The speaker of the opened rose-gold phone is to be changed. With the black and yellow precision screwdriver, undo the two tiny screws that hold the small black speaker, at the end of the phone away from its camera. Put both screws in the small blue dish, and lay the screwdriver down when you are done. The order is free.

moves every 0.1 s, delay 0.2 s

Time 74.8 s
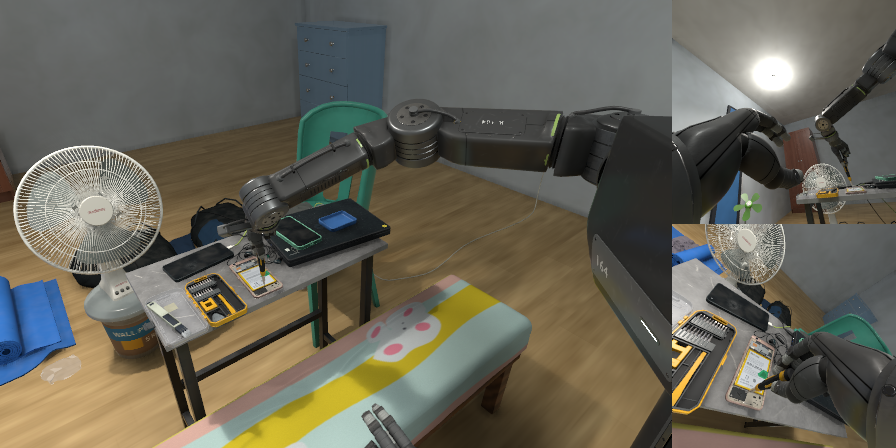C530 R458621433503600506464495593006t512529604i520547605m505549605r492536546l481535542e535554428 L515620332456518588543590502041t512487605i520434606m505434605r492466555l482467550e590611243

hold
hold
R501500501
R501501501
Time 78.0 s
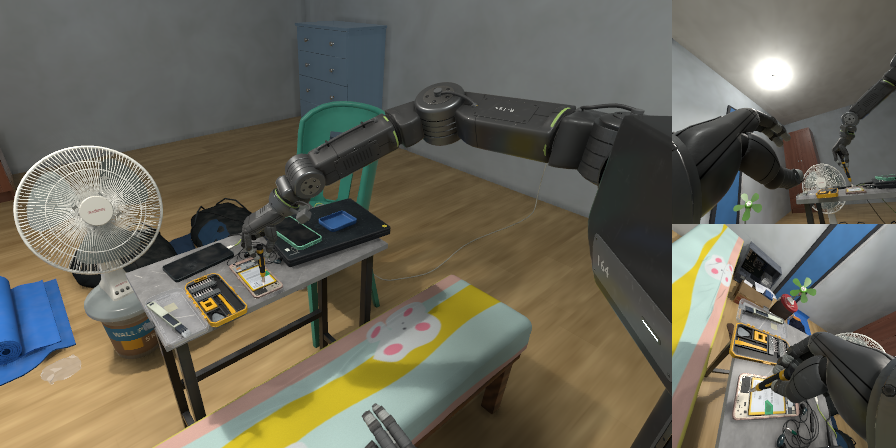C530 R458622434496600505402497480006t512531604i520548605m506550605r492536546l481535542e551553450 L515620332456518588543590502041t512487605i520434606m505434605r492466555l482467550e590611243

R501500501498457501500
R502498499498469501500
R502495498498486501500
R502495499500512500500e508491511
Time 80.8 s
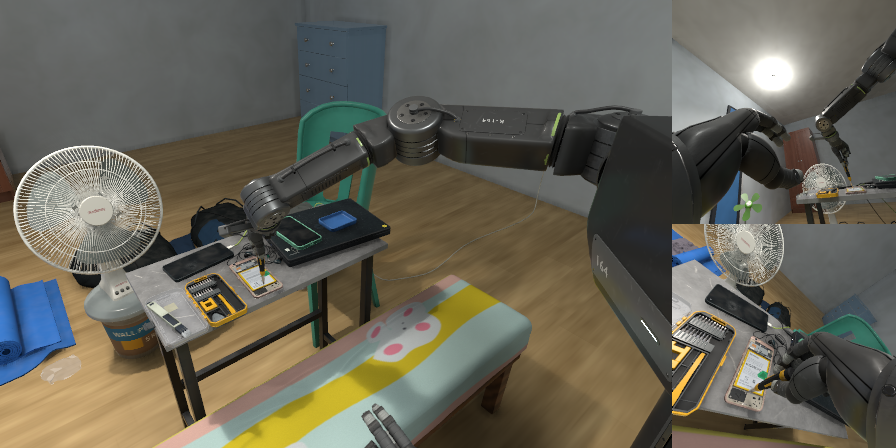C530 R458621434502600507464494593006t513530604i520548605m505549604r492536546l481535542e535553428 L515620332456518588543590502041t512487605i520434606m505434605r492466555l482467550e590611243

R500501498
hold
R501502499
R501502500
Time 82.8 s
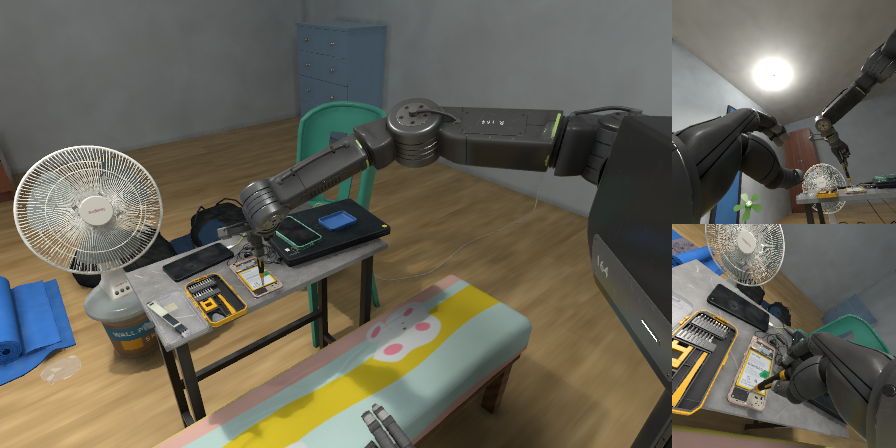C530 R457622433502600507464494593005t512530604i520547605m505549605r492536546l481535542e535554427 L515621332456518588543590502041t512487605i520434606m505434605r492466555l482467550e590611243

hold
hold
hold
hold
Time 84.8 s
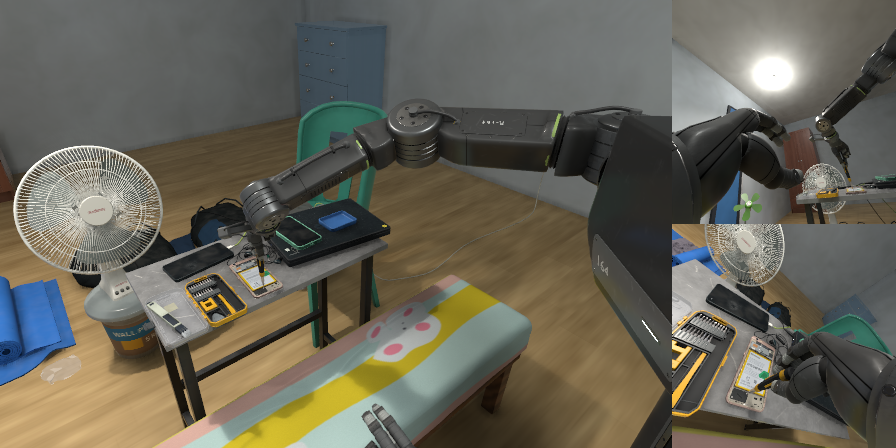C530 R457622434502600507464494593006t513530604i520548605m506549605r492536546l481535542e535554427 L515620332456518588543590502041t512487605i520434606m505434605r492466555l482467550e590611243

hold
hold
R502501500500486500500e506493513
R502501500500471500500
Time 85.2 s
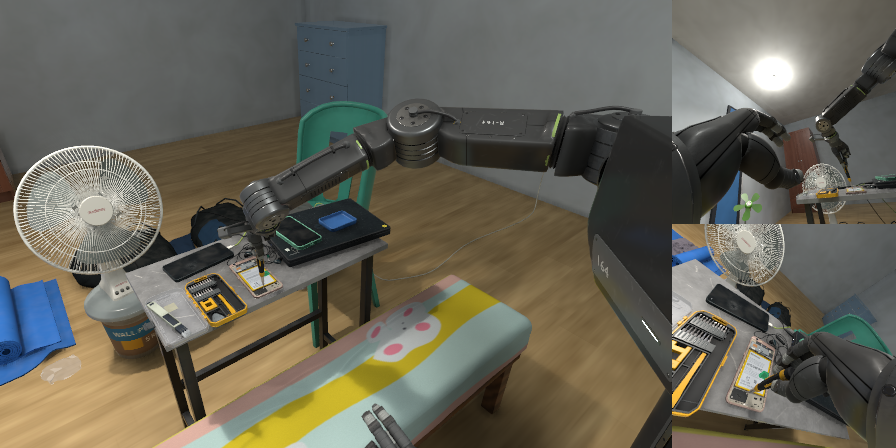C530 R457622434502600507464494593005t513530604i520548605m506549605r492536546l481535542e535554427 L515620332456518588543590502041t512487605i520434606m505434605r492466555l482467550e590611243

R502501500499460500500
R503501500499457500500
R503501500499456500500e522491532
R502501500500455500500
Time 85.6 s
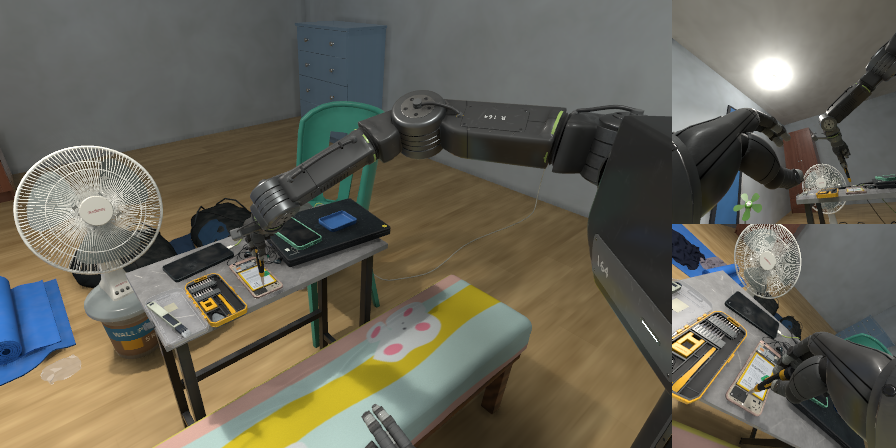C530 R457622434501600508442494581005t513530604i520548605m506549605r492536546l481535542e538551434 L515620332456518588543590502041t512487605i520434606m505434605r492466555l482467550e590611243

R502501500500455500500
R503501500499455500500
R503501500499455500500
R503501501499455500500
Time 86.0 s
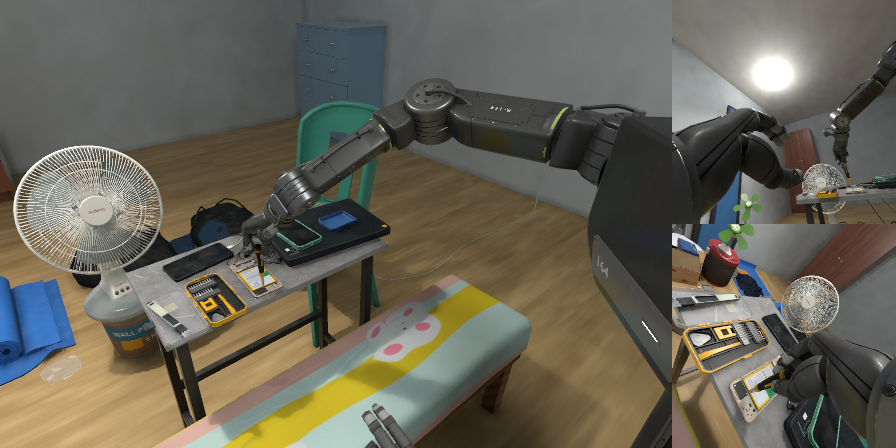C530 R458622433497600507410495542005t513530604i520548605m506549605r492536546l481535542e545549444 L515620332456518588543590502041t512487605i520434606m505434605r492466555l482467550e590611243

R502501502500456500500
R501501502500456501500
R500501502499456501500
R501500502499455501500t503518492m499490495
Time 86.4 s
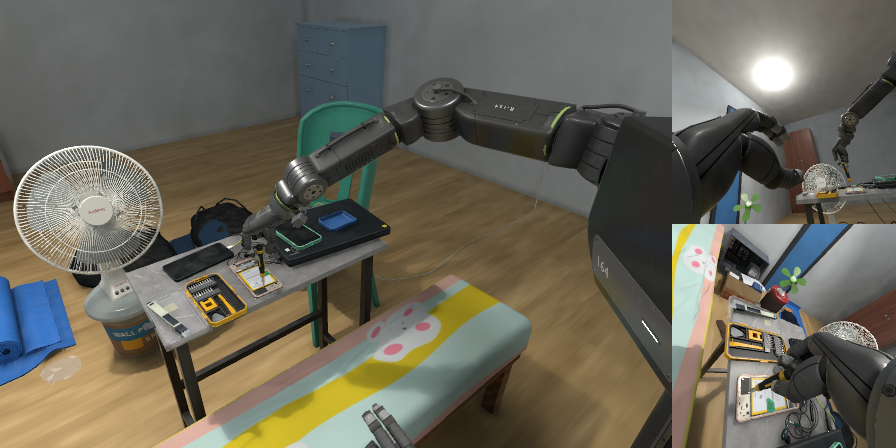C530 R458622433496600505400496492006t513530604i520548605m506549605r492536546l481535542e550550449 L515620332456518588543590502041t512487605i520434606m505434605r492466555l482467550e590611243

R501500502499455501500
R501500501498457502500
R502497499498469502500
R502495498498486501500
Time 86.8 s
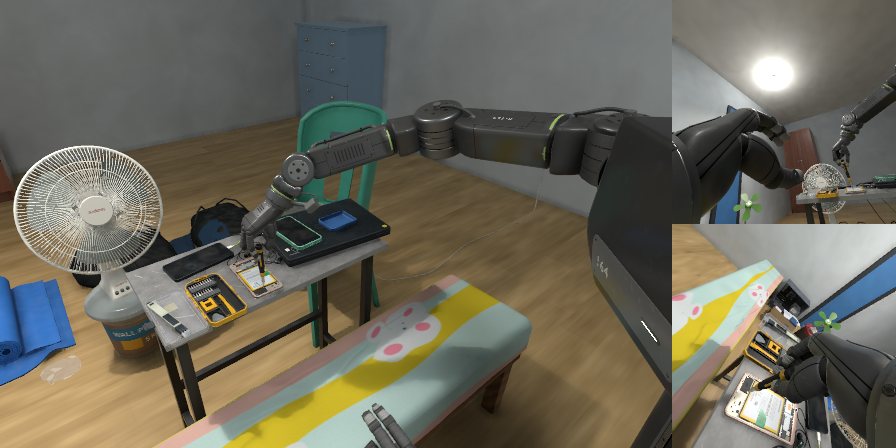C530 R458622434494600503417497445006t513530604i520548605m505549605r492536546l481535542e550560449 L515620332456518588543590502041t512487605i520434606m505434605r492466555l482467550e590611243

R502494499500512500500e509489511
R501495500500535500500t502512496i498493497m500493497e518478523
R502497499500546501500t502513496i498492497e517469523
R502499497499547502500t502515494i498491496m499492496
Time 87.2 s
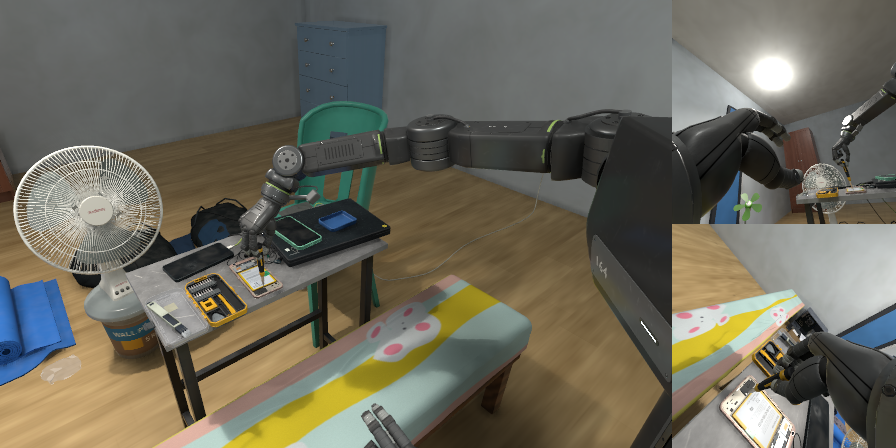C530 R458621434493600500430495429005t513530604i520548605m505549605r492536546l481535542e547563445 L515621332456518588543590502041t512487605i520434606m505434605r492466555l482467550e590611243

R502499497498544502500t502519492i498490495m499491495
R502499497498544501500i498490496
R501498498499545501500t502518493
R500498499500549502500
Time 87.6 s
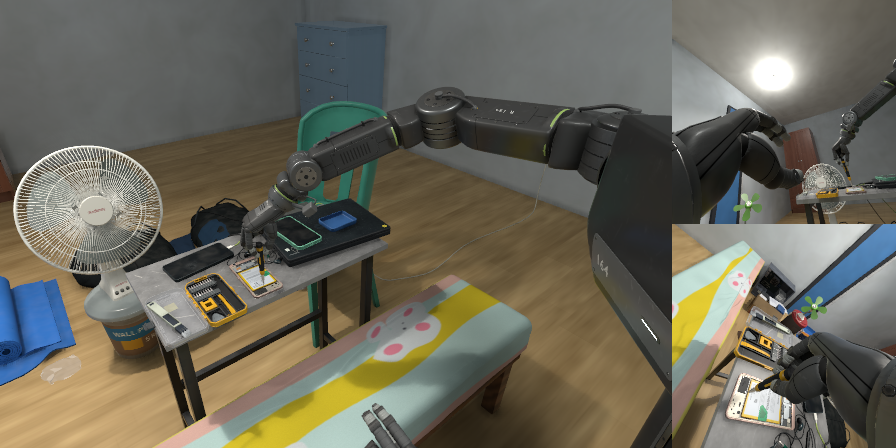C530 R458621434494600505406496467006t513530604i520548605m505549605r492536546l481535542e551552451 L515620332456518588543590502041t512487605i520434606m505434605r492466555l482467550e590611243

R499497499500554502500e481495479
R498497500501557502500
R498497500501559502500
R499499500501560501500e468510456
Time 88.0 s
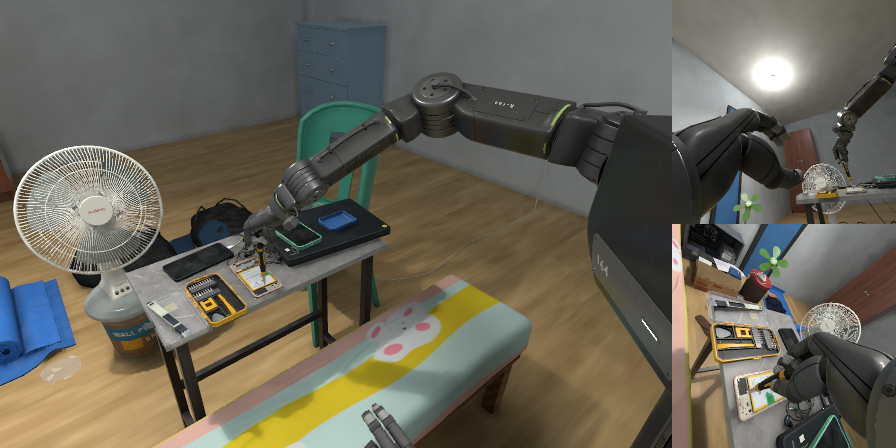C530 R459621434497600506404495527005t514530604i520548605m505549604r492536546l481535542e548547447 L515620332456518588543590502041t512487605i520434606m505434605r492466555l482467550e590611243

R500500499501560501500
R501500498501547500500
R502500498501528500500
hold
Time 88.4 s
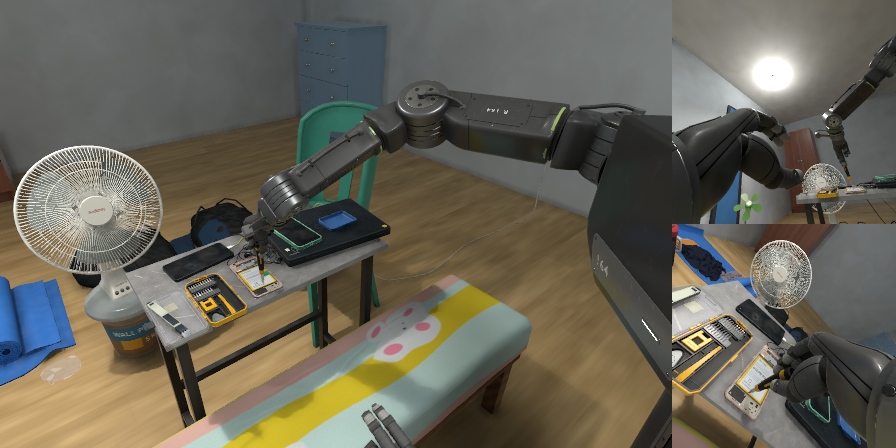C530 R458621434499600507435494576005t514530604i520549605m505549604r492536546l481535542e538549434 L515620332456518588543590502041t512487605i520434606m505434605r492466555l482467550e590611243

Rt500514495i498491497m500493497
Rt500512496i498492497m500494497
hold
hold
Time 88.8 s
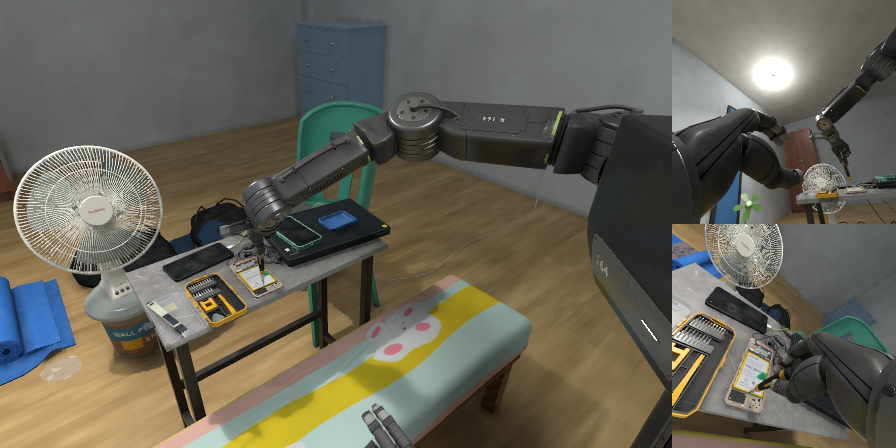C530 R458621434501600508463493593006t514530604i520549605m505549604r492536546l481535542e535551428 L515620332456518588543590502041t512487605i520434606m505434605r492466555l482467550e590611243

hold
R501499499
hold
hold
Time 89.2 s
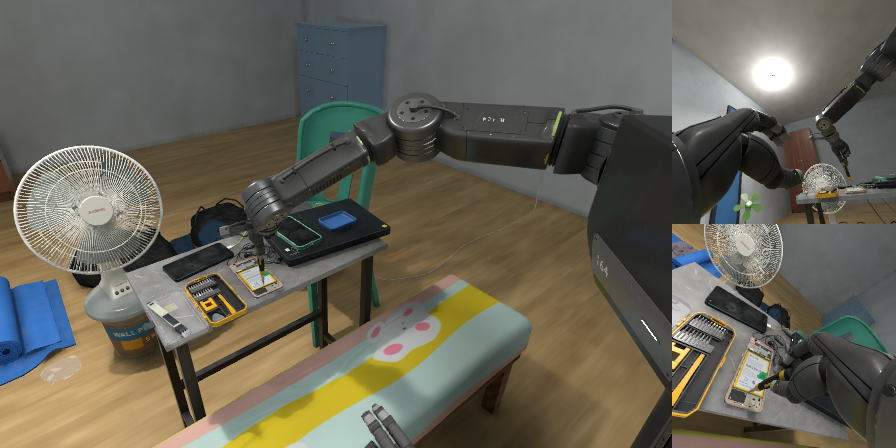C530 R458621434501600508463493593006t513530604i519548605m505549604r492536546l481535542e535552428 L515621332456518588543590502041t512487605i520434606m505434605r492466555l482467550e590611243

hold
R502500500
hold
hold
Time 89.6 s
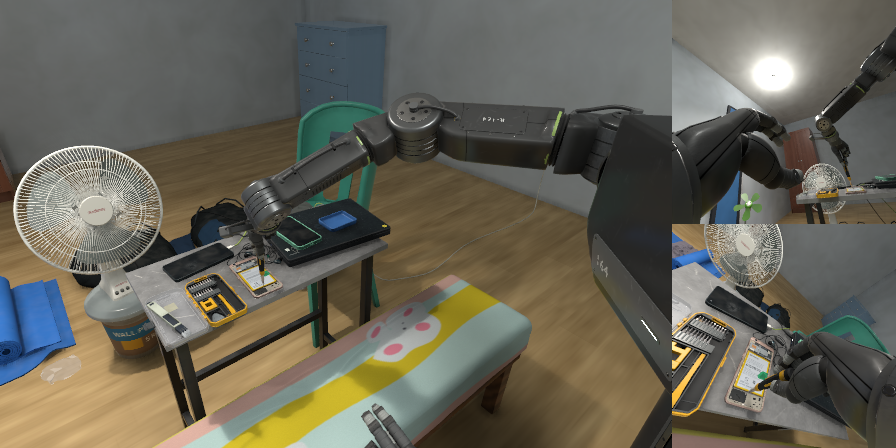C530 R458621433501600508463493593006t513530604i519548605m505549604r492536546l481535542e535552427 L515621332456518588543590502041t512487605i520434606m505434605r492466555l482467550e590611243

R501499500
hold
hold
R501499499t499513495i499493497m500495498
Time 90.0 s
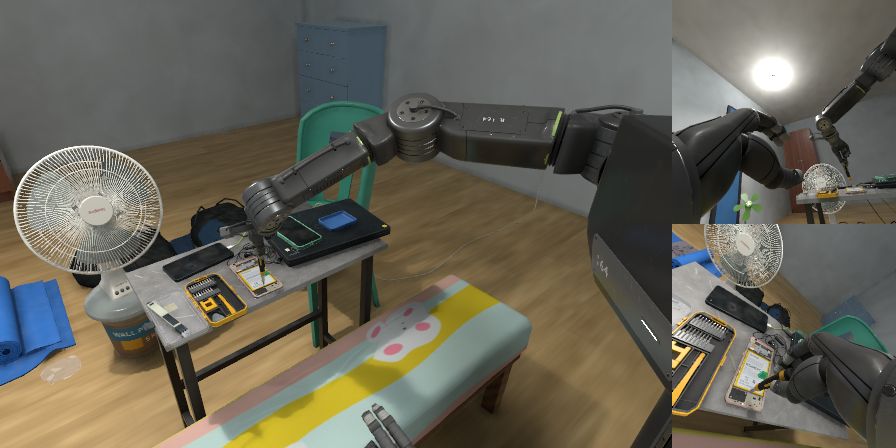C530 R458621433501600508463493593006t513530604i519548605m505549604r492536546l481535542e535552428 L515620332456518588543590502041t512487605i520434606m505434605r492466555l482467550e590611243

R501500498
R501501498
R501502499
R501502500
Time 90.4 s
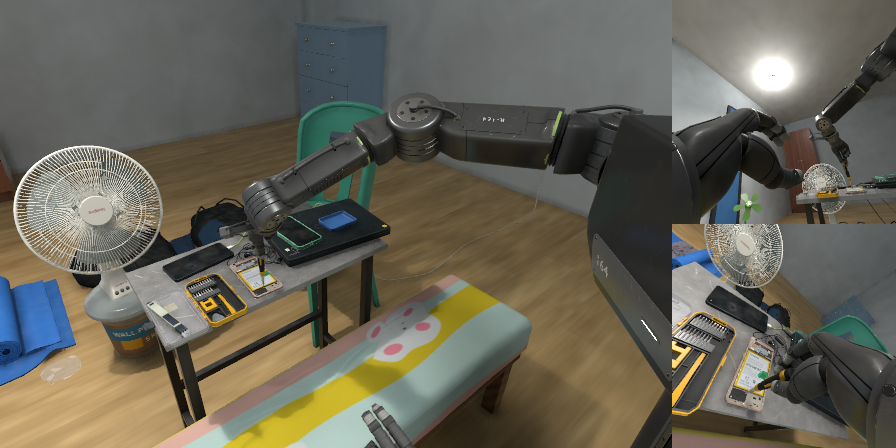C530 R458621433501600508463493593006t512530604i520548605m505549605r492536546l481535542e535552427 L515620332456518588543590502041t512487605i520434606m505434605r492466555l482467550e590611243

R501502500
hold
hold
Rt502512496m500493497
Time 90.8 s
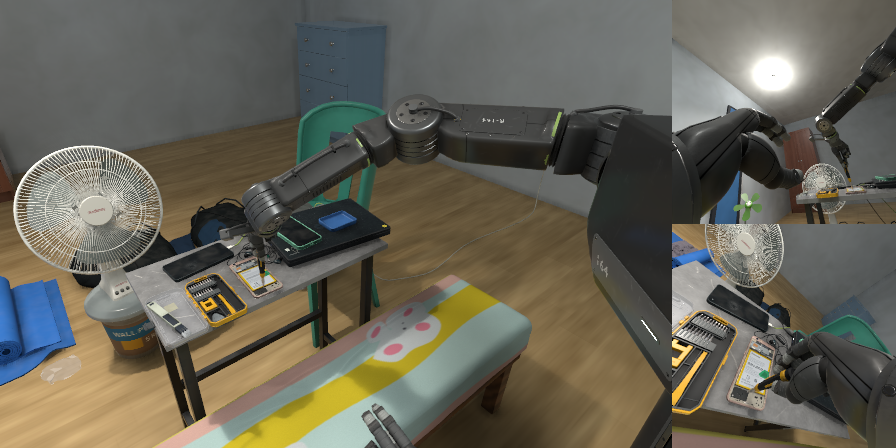C530 R458622433501600508463493593006t511530604i520548605m505550605r492536546l481535542e535552427 L515620332456518588543590502041t512487605i520434606m505434605r492466555l482467550e590611243

hold
Rt502513496
Rt502515494i498492497m500492496
Rt503518493i498491497m500491496
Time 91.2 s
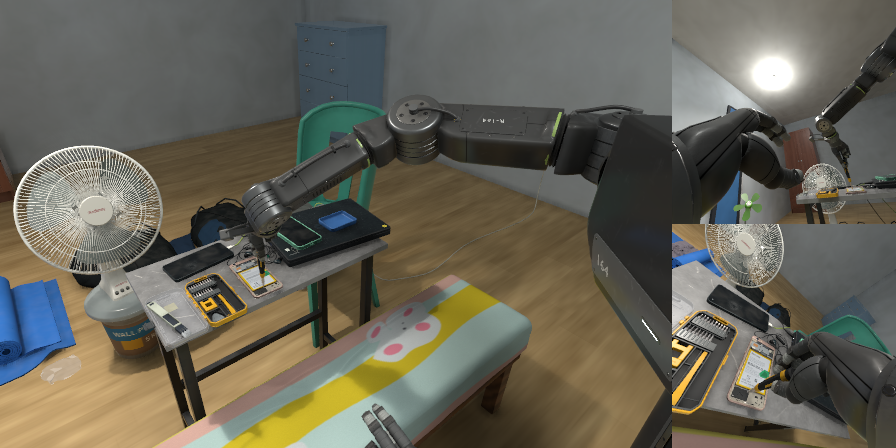C530 R458622433501600508463493593006t512530604i520548605m505549605r492536546l481535542e535552427 L515621332456518588543590502041t512487605i520434606m505434605r492466555l482467550e590611243

Rt502516494i498492497m500492496
Rt502513496m499493497
Rt502515494m499492496
Rt502517493i498491496m499491496
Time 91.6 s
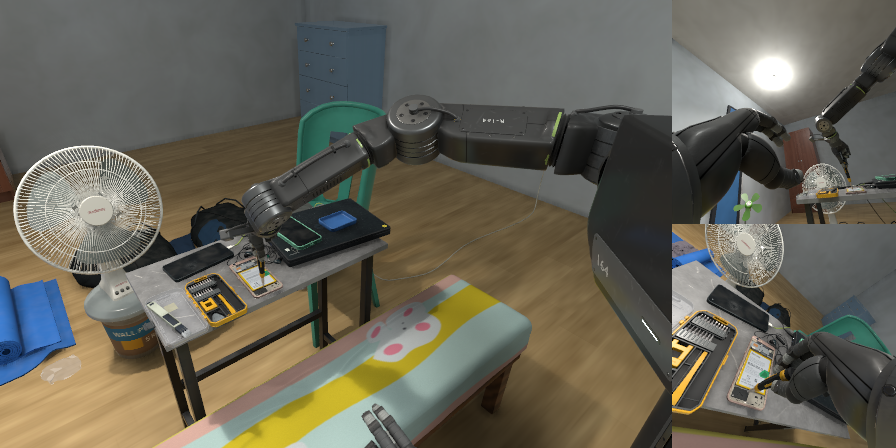C530 R458622433501600508463493593006t512530604i520548605m506549605r492536546l481535542e535552427 L515620332456518588543590502041t512487605i520434606m505434605r492466555l482467550e590611243

R501498501t503519492i498490496
R501495501t503516494i498491497
R501493501t502514495i499492497m500492496
R501494501t502512496i499493497m500493497
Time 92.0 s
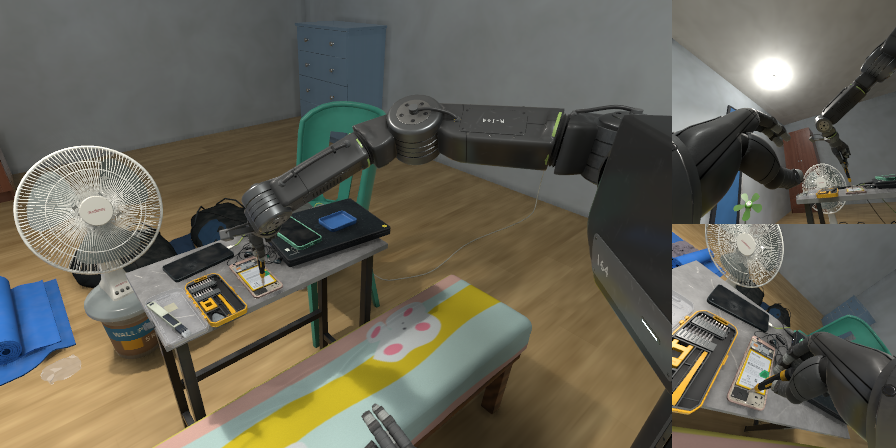C530 R458622433501600508463493593006t512530604i519548605m505549605r492536546l481535542e535552427 L515620332456518588543590502041t512487605i520434606m505434605r492466555l482467550e590611243

R501496501
hold
R501499501
hold
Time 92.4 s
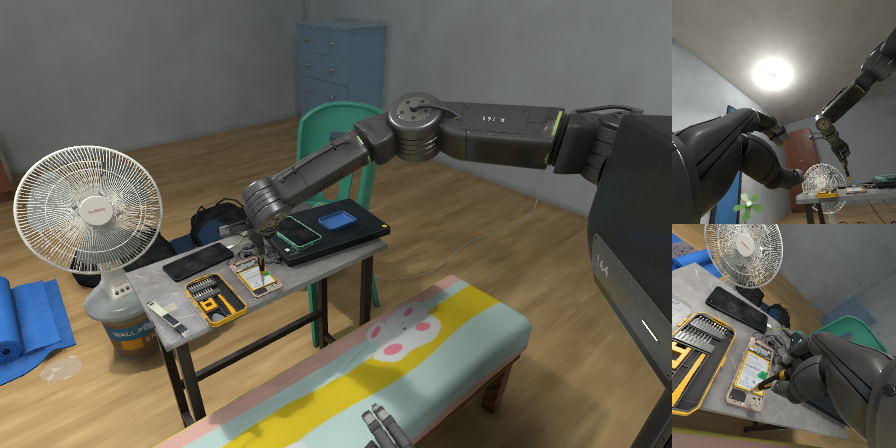C530 R458621433501600508463493593006t513530604i520548605m505549605r492536546l481535542e535551428 L515620332456518588543590502041t512487605i520434606m505434605r492466555l482467550e590611243

hold
hold
hold
hold
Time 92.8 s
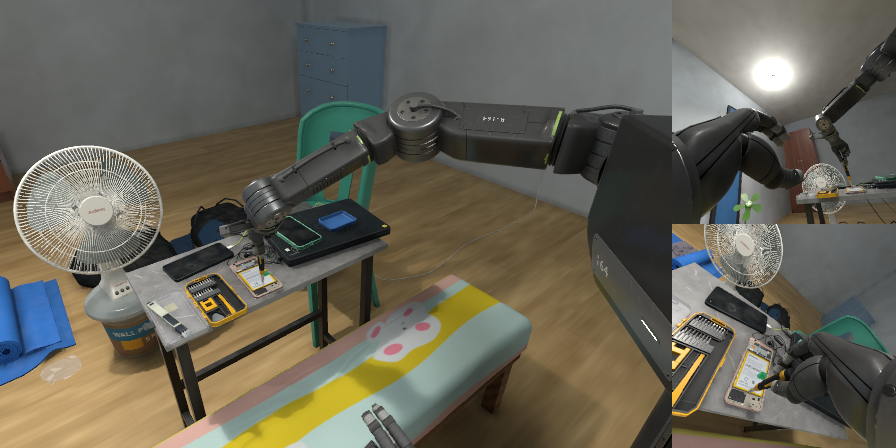C530 R458621434501600508463493593006t513530604i520548605m505549605r492536546l481535542e535551428 L515620332456518588543590502041t512487605i520434606m505434605r492466555l482467550e590611243

hold
R501501499
R502503499
R502503499
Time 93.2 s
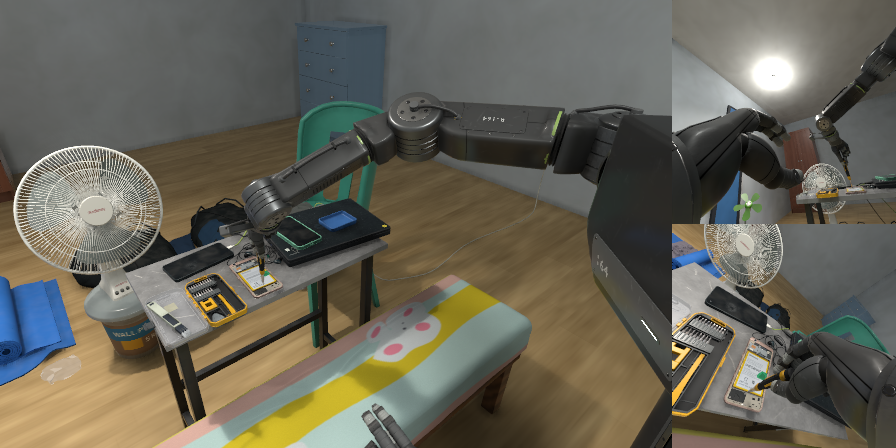C530 R458621434501600508463493593006t513530604i520548605m505549605r492536546l481535542e535551428 L515620332456518588543590502041t512487605i520434606m505434605r492466555l482467550e590611243

R502503499
hold
R501502500
hold
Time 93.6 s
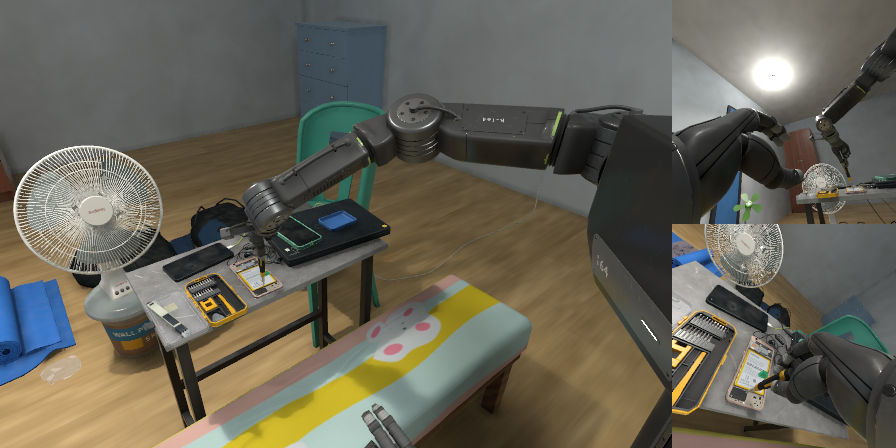C530 R458622433501600508463493593006t513530604i520548605m505549605r492536546l481535542e535552428 L515621332456518588543590502041t512487605i520434606m505434605r492466555l482467550e590611243

Rt501514495
Rt501516494i498492497m500492496
Rt502518493i498491497
Rt502519493i498490497m500491496
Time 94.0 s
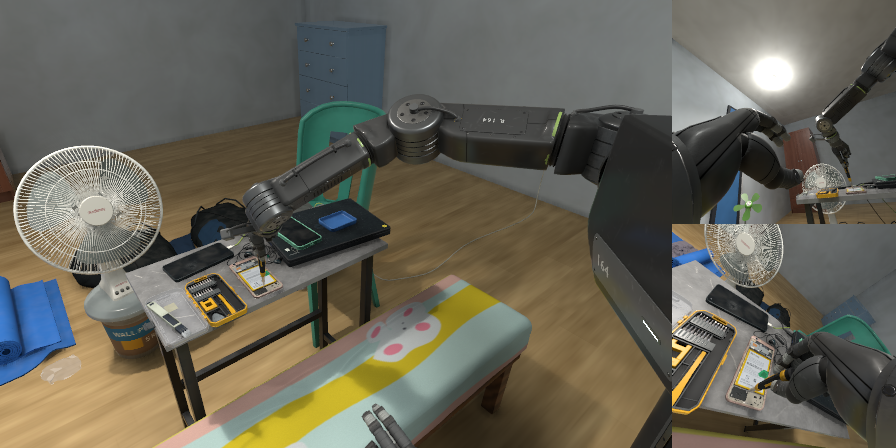C530 R458622433501600508463493593006t513530604i520548605m505549605r492536546l481535542e535552428 L515620332456518588543590502041t512487605i520434606m505434605r492466555l482467550e590611243

hold
Ri498490496
hold
hold
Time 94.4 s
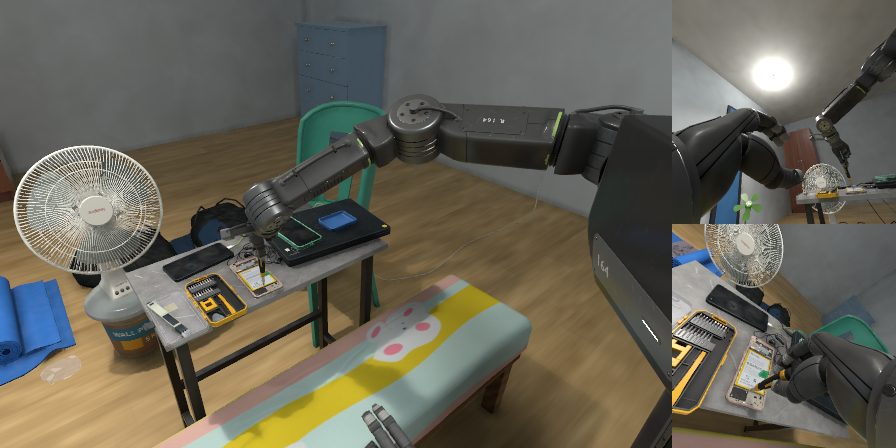C530 R458622433501600508463493593005t513530604i520548605m505549605r492536546l481535542e535552428 L515620332456518588543590502041t512487605i520434606m505434605r492466555l482467550e590611243

hold
R501501500499486500500
R502501500500472500500e513489526
R503501501500461500500
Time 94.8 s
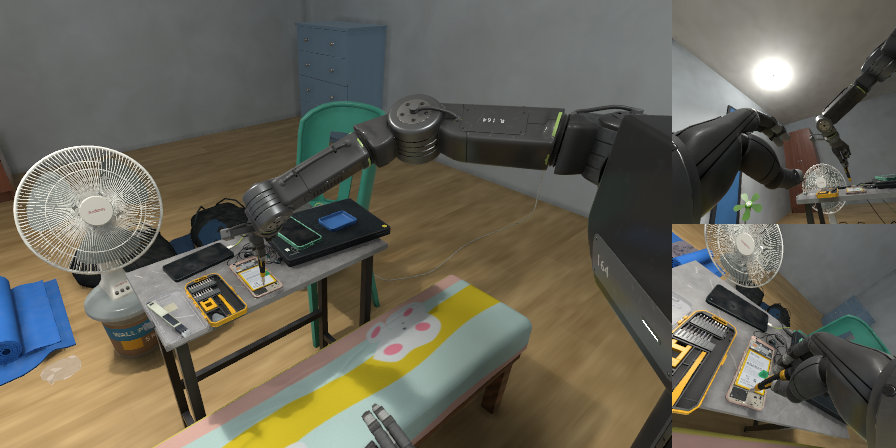C530 R458622433501600508463493593005t512530604i520548605m505549605r492536546l481535542e535552428 L515620332456518588543590502041t512487605i520434606m505434605r492466555l482467550e590611243

R503501501500457500500
R503501501499455499500
R503501501499455499500e525502533
R502500501499455500500
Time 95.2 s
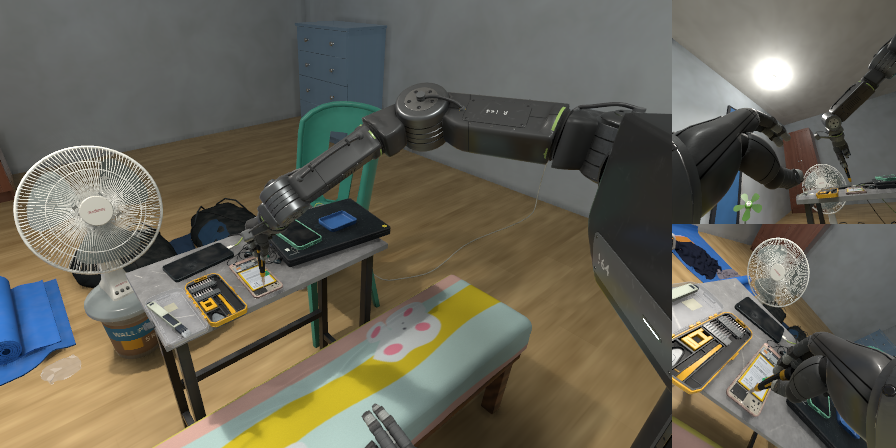C530 R458622433498600509433493573005t513530604i520548605m505549605r492536546l481535542e540549437 L515620332456518588543590502041t512487605i520434606m505434605r492466555l482467550e590610243

R502501502499455501500
R502501502499455500500
R502501502499455500500
R501501502500456501500
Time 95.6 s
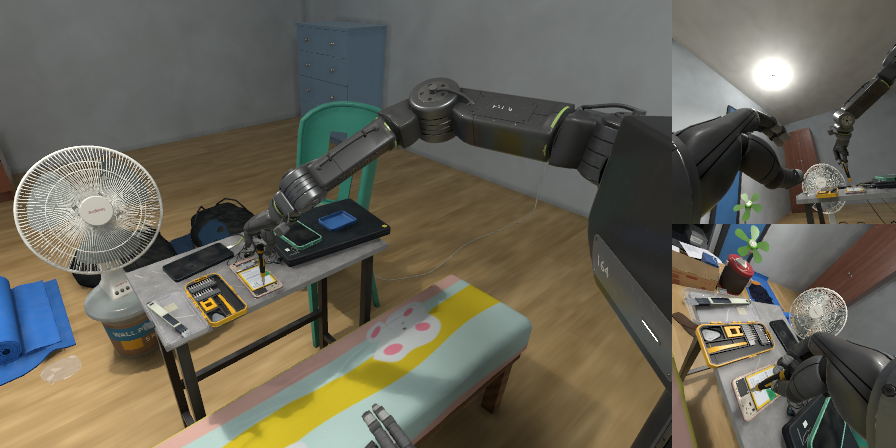C530 R459622433496600507407494537005t513530604i520548605m505549605r492536546l481535542e548549447 L515621332456518588543590502041t512487605i520434606m505434605r492466555l482467550e590611243

R499500502500457502500
R499500503500457502500
R499500503499456501500
R500500502498455501500
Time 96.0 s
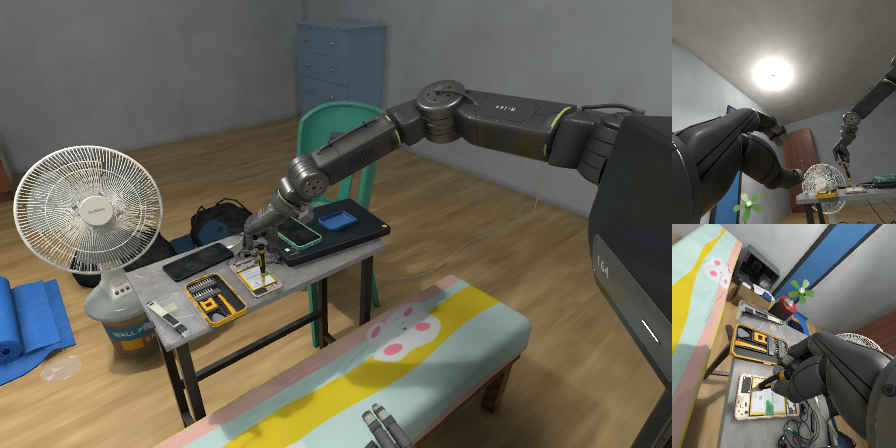C530 R459622434494600504402495480005t512530604i520548605m505549605r492536546l481535542e552552451 L515620332456518588543590502041t512487605i520434606m505434605r492466555l482467550e590611243

R500500501498456501500
R501498500498467501500
R502495498498483501500
R502494499500510500500e509491511
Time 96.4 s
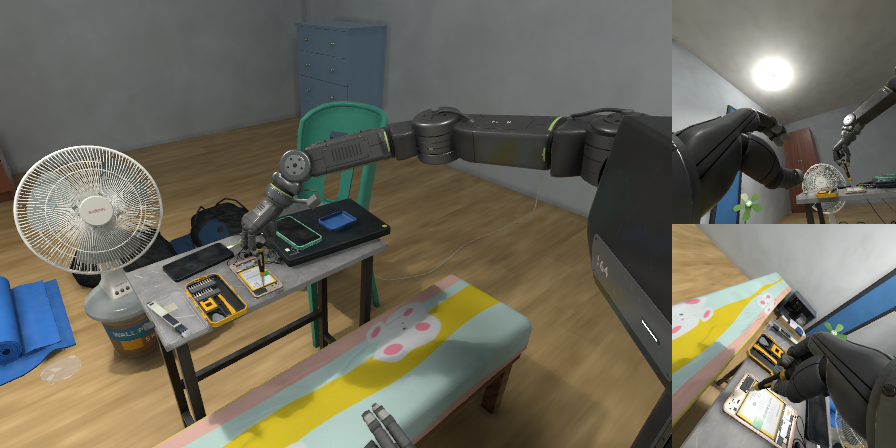C530 R458622435493600500424495436005t512530604i520548605m505549605r492536546l481535542e549563447 L515620332456519588543590502041t512487605i520434606m505434605r492466555l482467550e590611243

R502495499501533500500t503516494i498491497m500491496e520478526
R502497499500546500500t503513495i498493497m500492496e521469526
R503498497499547501500t503515494i498491497
R502499496498545501500t502518492i498490495m499490495
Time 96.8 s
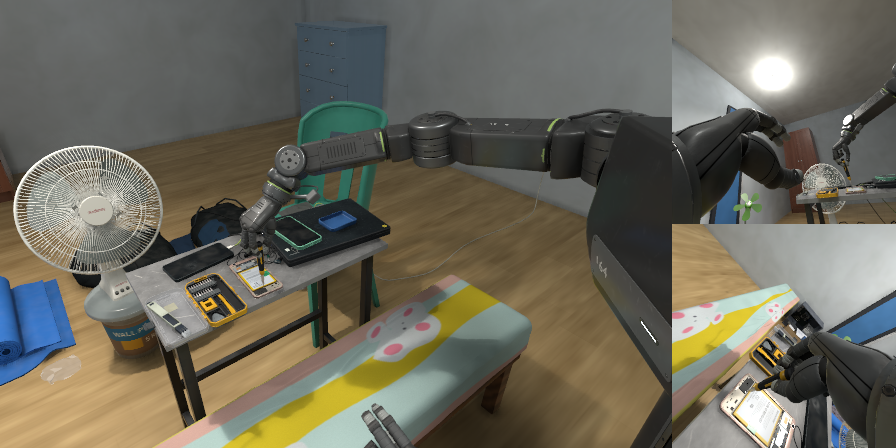C530 R458621435493600501423495436006t513530604i520548605m505549605r492536546l481535542e549561447 L515620332456518588543590502041t512487605i520434606m505434605r492466555l482467550e590611243

R502499496498544501500e496471497
R501499497499543501500e493487494
R500498498500547501500i497490496
R499497499500552501500
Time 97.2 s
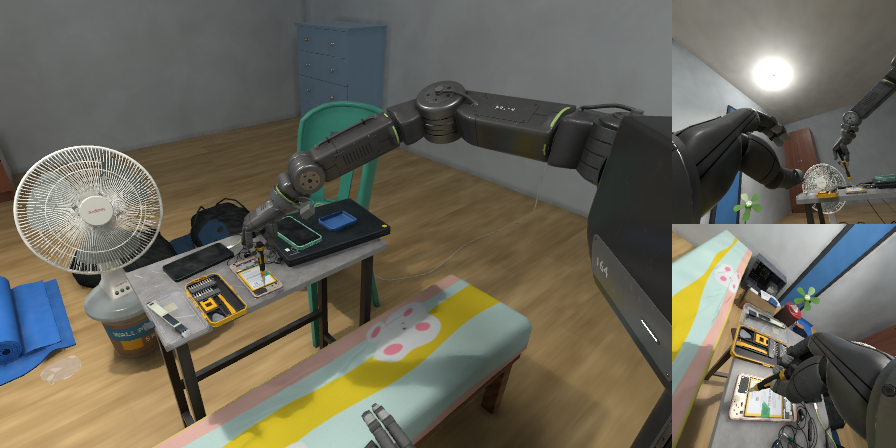C530 R458621434495600504401495484005t513530604i521548605m506549605r492536546l481535542e551550451 L515620332456518588543590502041t512487605i520434606m505434605r492466555l482467550e590611243

R498497499501557501500
R498497500501559501500e471506467
R499498499501560500500e466505457
R499500499501560499500
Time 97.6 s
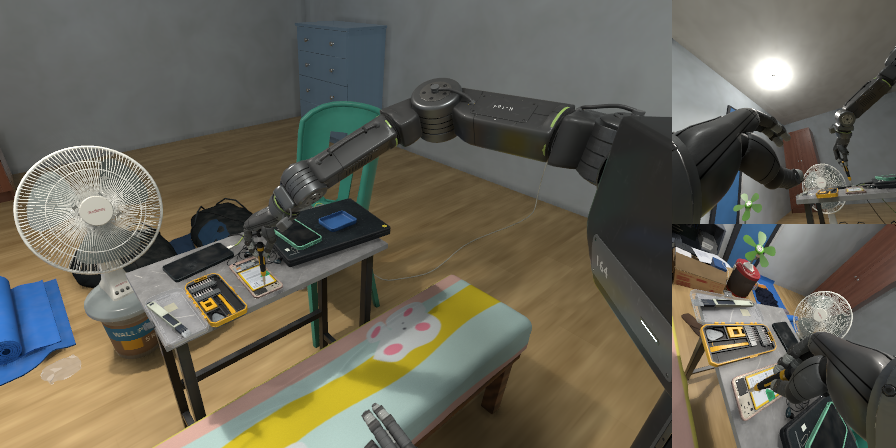C530 R459621434497600505405496532005t513531604i520548605m505549605r492536546l481535542e547549446 L515620332456518588543590502041t512487605i520434606m505434605r492466555l482467550e590611243

R500500498501550499500
R501500498501532499500
R503500498
hold
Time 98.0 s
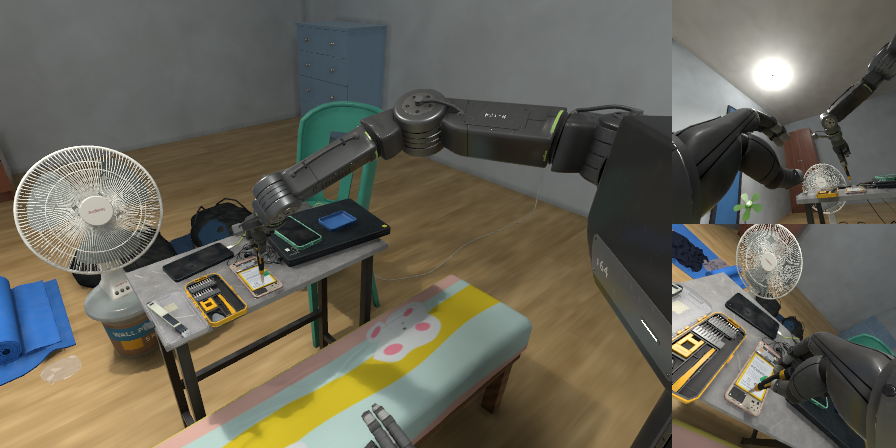C530 R457621434501600506452495587005t513531604i520549605m505549605r492536546l481535542e537552432 L515621332456518588543590502041t512487605i520434606m505434605r492466555l482467550e590611243

Rt501511496i498492497m500493496
hold
Rm499493497
Rt500513496i499493498m499494497
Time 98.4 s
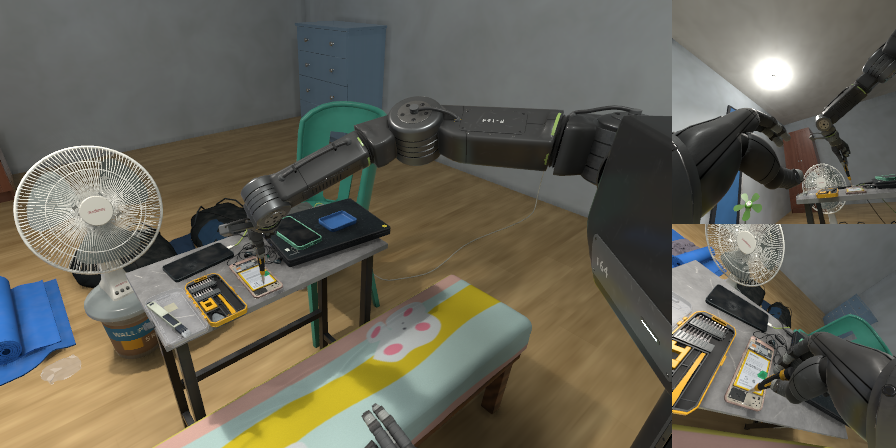C530 R458621434502600507463495593006t513530604i520549605m505549605r492536546l481535542e535553428 L515620332456518588543590502041t512487605i520434606m505434605r492466555l482467550e590611243

hold
hold
R500500500
R500501500
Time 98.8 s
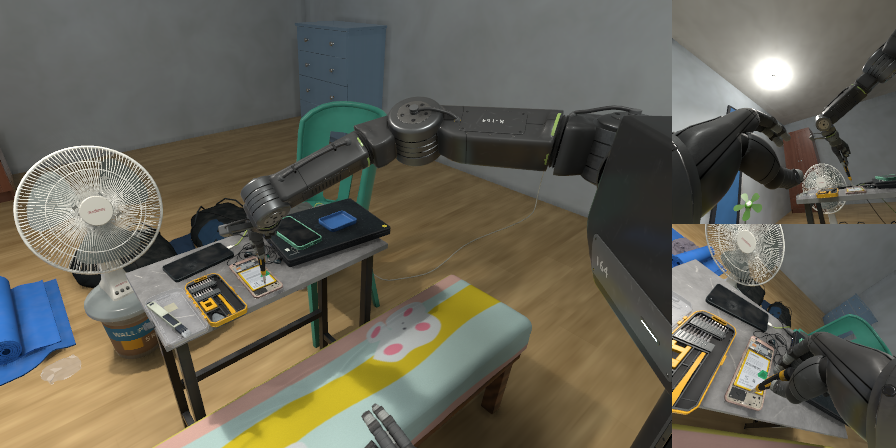C530 R458621434503600507463495593006t513530604i520548605m505549605r492536546l481535542e535553428 L515620332456518588543590502041t512487605i520434606m505434605r492466555l482467550e590611243

R500502500
R501502500
R501502500
R501502500
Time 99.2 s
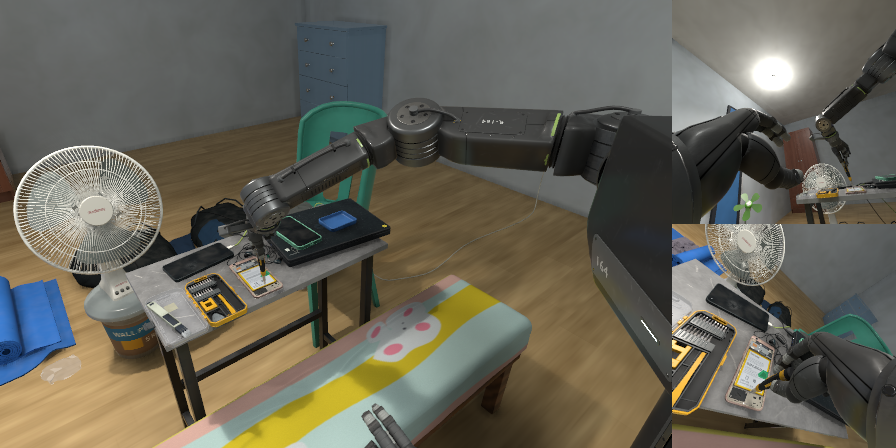C530 R458622434503600506463495593006t513530604i520548605m505549605r492536546l481535542e535554428 L515621332456518588543590502041t512487605i520434606m505434605r492466555l482467550e590611243

hold
hold
hold
hold
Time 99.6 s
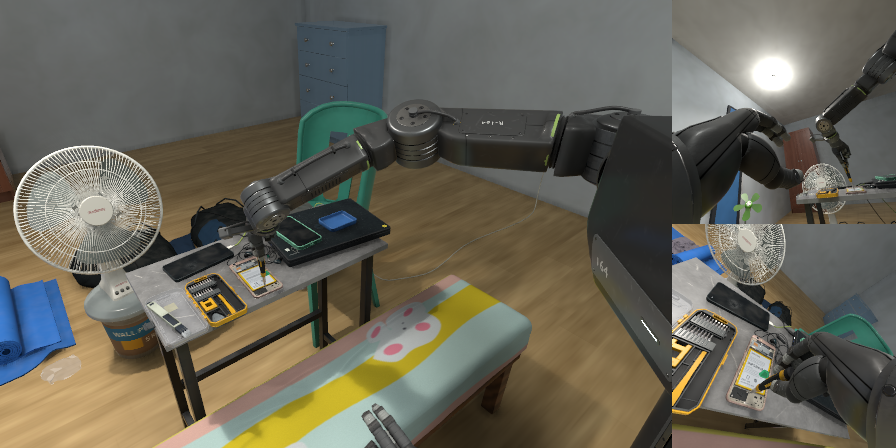C530 R458623434503600506463495593006t513530604i520548605m505549605r492536546l481535542e535554428 L515620332456518588543590502041t512487605i520434606m505434605r492466555l482467550e590611243

hold
hold
R501495500
R501492500e499494499
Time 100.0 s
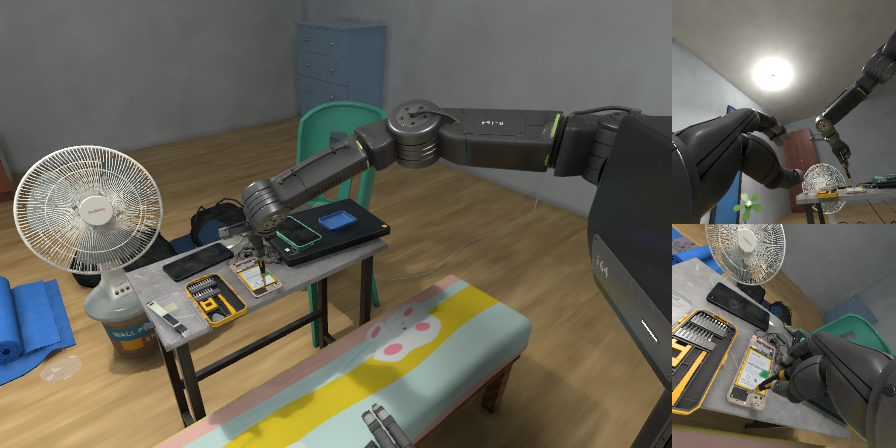C530 R458623434503600506463495593006t513530604i520548605m505549605r492536546l481535542e535554428 L515621332456518588543590502041t512487605i520434606m505434605r492466555l482467550e590611243

R500491499
R499494498
hold
hold
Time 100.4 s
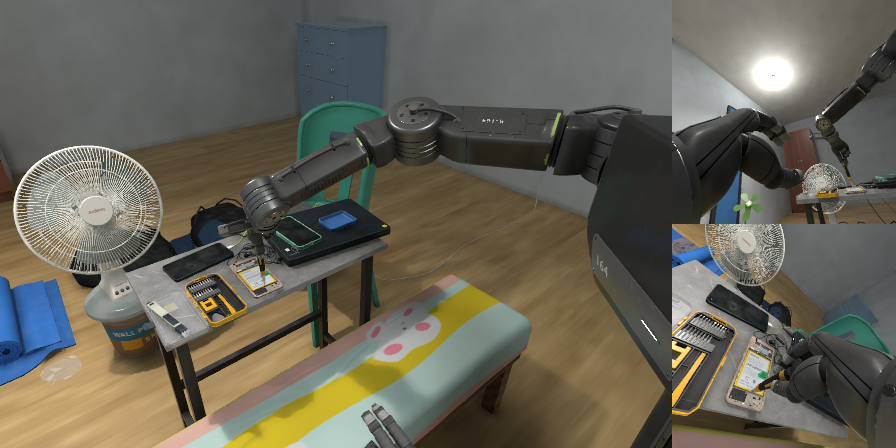C530 R458621434503600506463495593006t513530604i520548605m505549605r492536546l481535542e535553428 L515620332456518588543590502041t512487605i520434606m505434605r492466555l482467550e590611243

hold
hold
hold
hold
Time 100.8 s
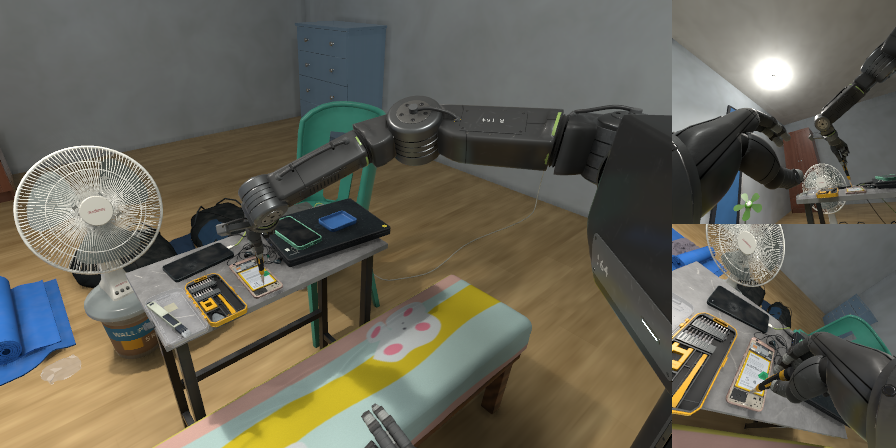C530 R457621433503600506463495593006t513530604i520548605m505549605r492536546l481535542e535553427 L515621332456518588543590502041t512487605i520434606m505434605r492466555l482467550e590611243

hold
R500502501
R500505501
R500506501
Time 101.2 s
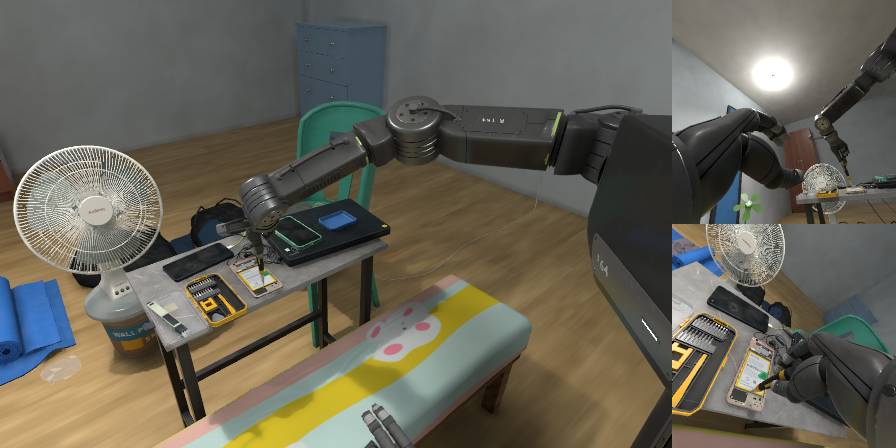C530 R457621433503600506463495593006t513530604i520548605m505549605r492536546l481535542e535553427 L515621332456518588543590502041t512487605i520434606m505434605r492466555l482467550e590611243

R501505501
R501503500
Rt500513495i498492497m500493497
R501503500t500515494i498491496m500492497
